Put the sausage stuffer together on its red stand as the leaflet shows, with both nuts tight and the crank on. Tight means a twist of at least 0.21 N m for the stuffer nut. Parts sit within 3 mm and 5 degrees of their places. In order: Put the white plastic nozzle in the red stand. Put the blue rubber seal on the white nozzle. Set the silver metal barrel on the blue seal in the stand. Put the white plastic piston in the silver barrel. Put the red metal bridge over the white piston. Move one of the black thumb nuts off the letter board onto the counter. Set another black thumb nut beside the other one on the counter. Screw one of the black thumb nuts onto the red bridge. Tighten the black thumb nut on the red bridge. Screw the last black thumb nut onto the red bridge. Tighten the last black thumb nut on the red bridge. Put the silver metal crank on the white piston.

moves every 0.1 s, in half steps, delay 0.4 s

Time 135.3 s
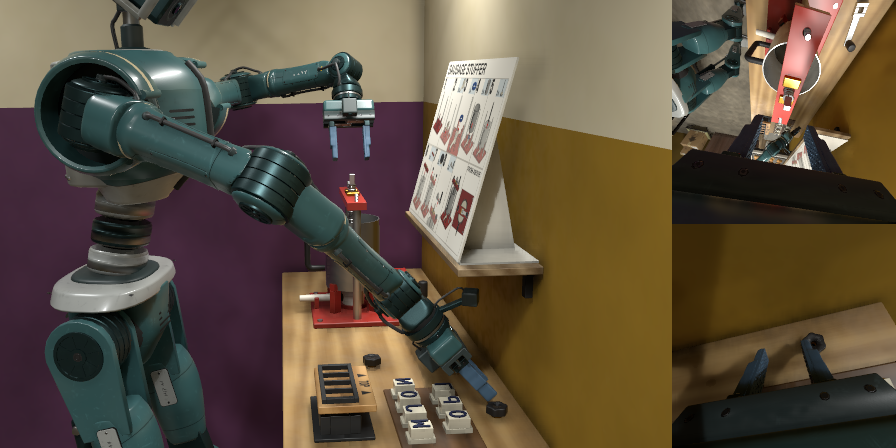C511 R560626525566575503504500400047e477536489 L510546651504588452600499506058e443510714

hold
R501500496
hold
hold
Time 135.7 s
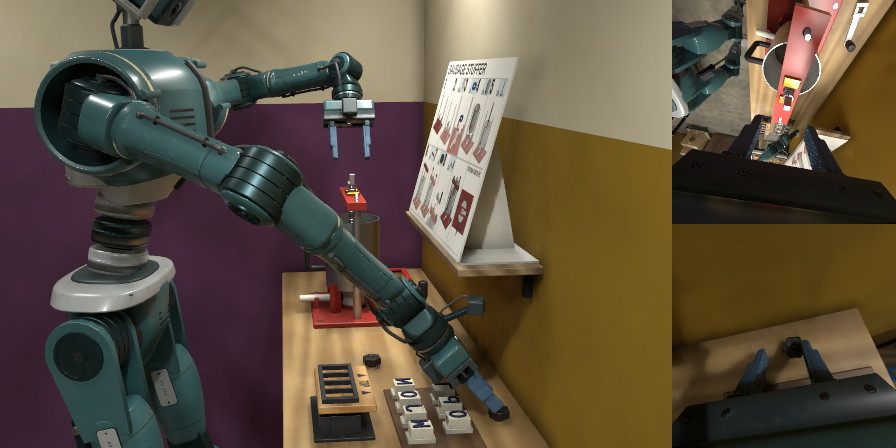C511 R560626517566575503505500400047e475535485 L510546651504588452600499506058e443510714

hold
R500500494500498500500e492506491
R501498490500496500500
R504500489500494500500
R509502492500494500500e496506499
R508512494500496500500
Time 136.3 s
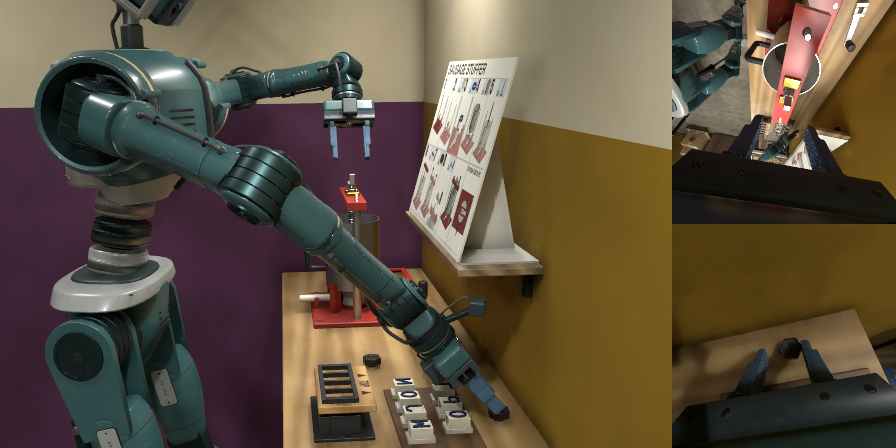C511 R560626517566575504506500400047e474536484 L510546651504588452600499506058e443510714

R507518498500496500500
R506516500
R504514499
hold
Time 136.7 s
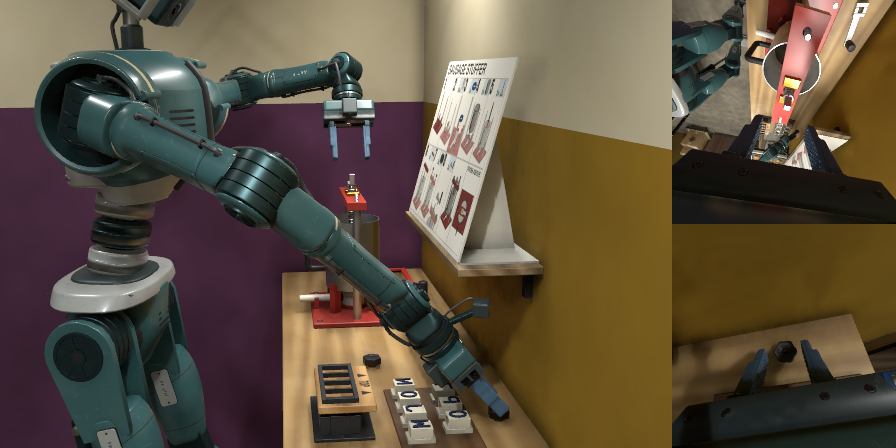C511 R561626514566575506509500400047e474537484 L510546651504588452600499506058e443510714

hold
hold
R502500501500500500460
R502500501500500500460
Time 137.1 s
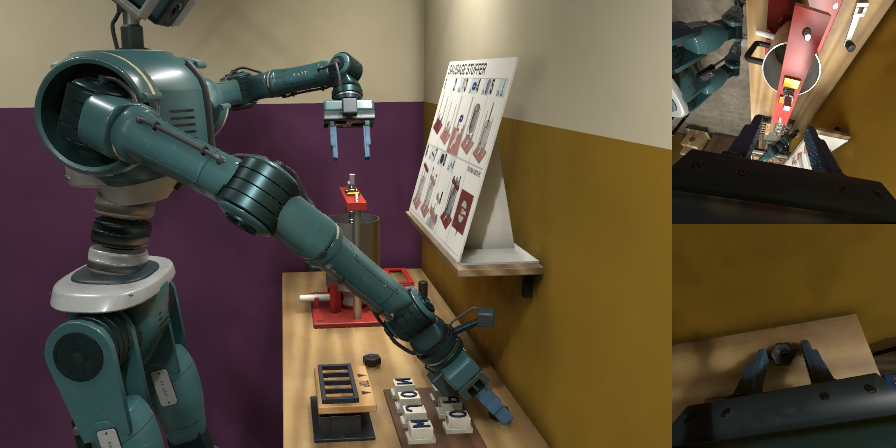C511 R562630514566575507511500401047e474539486 L510546651504588452600499506058e443510714

R500500500500500500460
R500498500500500500465
hold
R500500500
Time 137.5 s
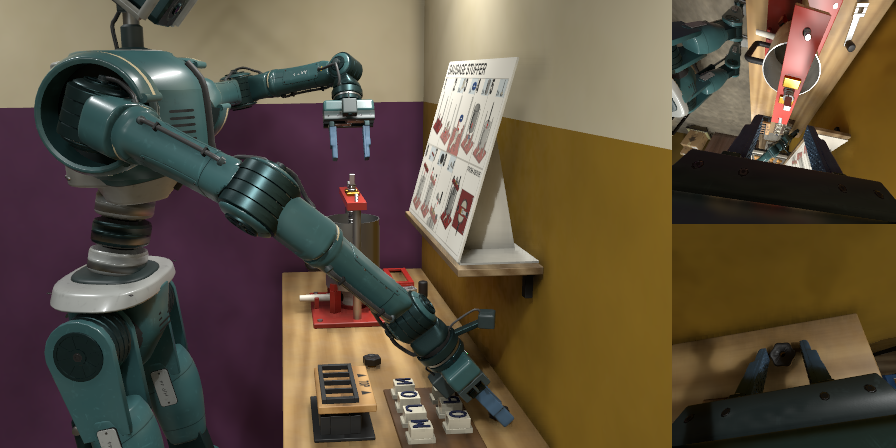C511 R563630514566575507511500401040e474539486 L510546651504588452600499506058e443510714

hold
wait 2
R498490506
R496482511501502498500
R493482521501504498500
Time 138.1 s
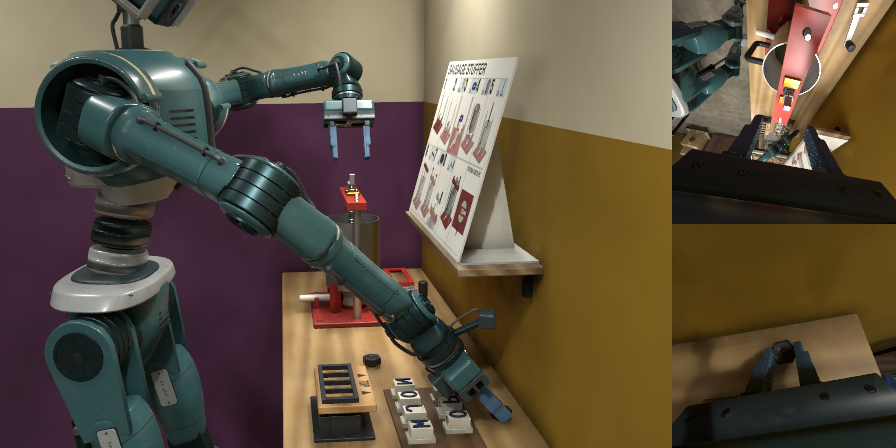C511 R563630514566575507511500401028e474539486 L510546651504588452600499506058e443510714

R491490533502506501500
R494494544500506500500e511500518
R497498554500506500500
R502498559500506500500
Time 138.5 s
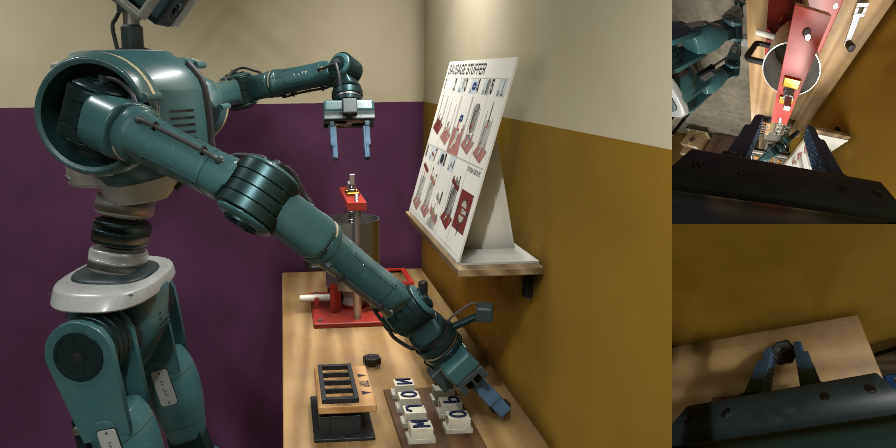C511 R562627517567574506509500400028e474538485 L510546651504588452600499506058e443510714

R503502562500506500500
R501502561500506500500
R497500556500506500500
R490498551500508500500e513506532
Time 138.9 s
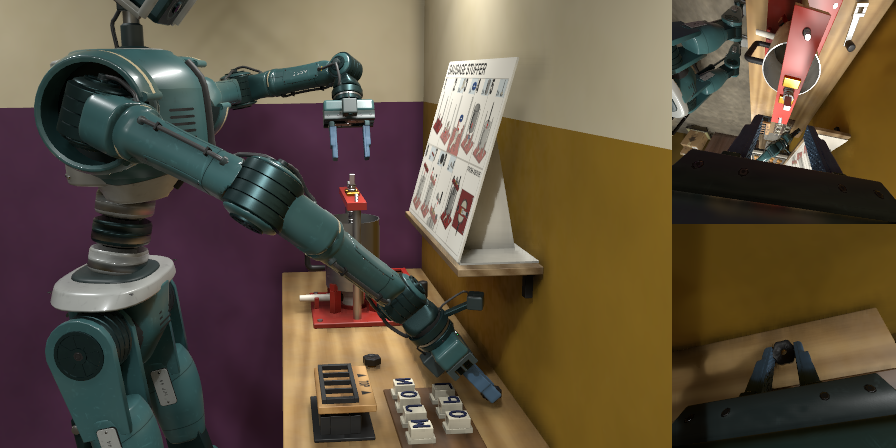C511 R561626526567574504505500400028e475539488 L510546651504588452600499506058e443510714

R482498549500510500500
R470498547500512500500
R459498548500512500500
R453498542500510500500
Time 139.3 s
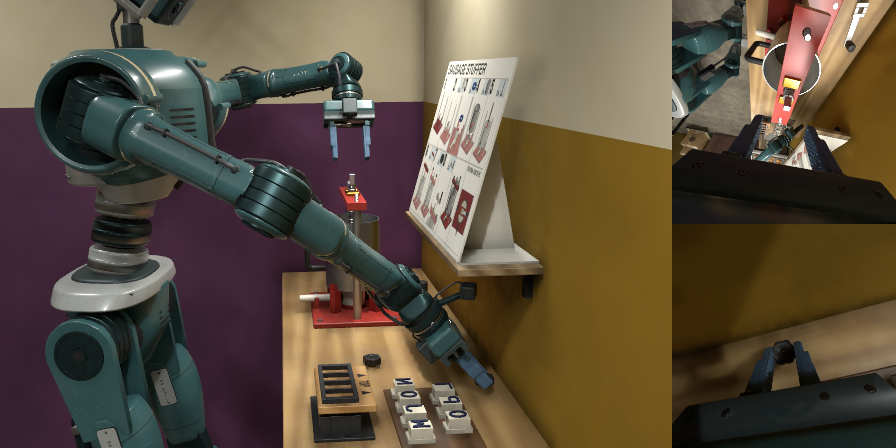C511 R560626540567574500499500400028e479542498 L510546651504588452600499506058e443510714

R452496533500510500500
R453496523500512500500e501504504
R453496514500512500500
R449498507500514500500
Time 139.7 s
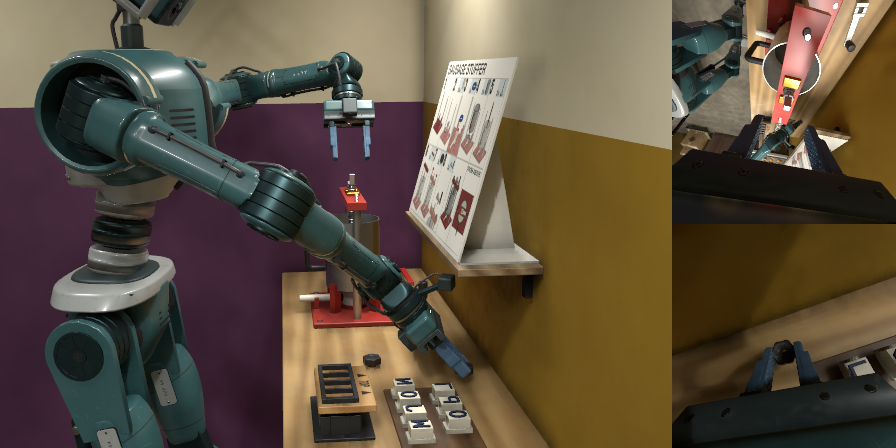C511 R553626549567574495492500400028e479544501 L510546651504588452600499506058e443510714

R443500501500514500500
R439502499500514500500
R441502500499514502500e499502502
R443504501499514502500e508492509
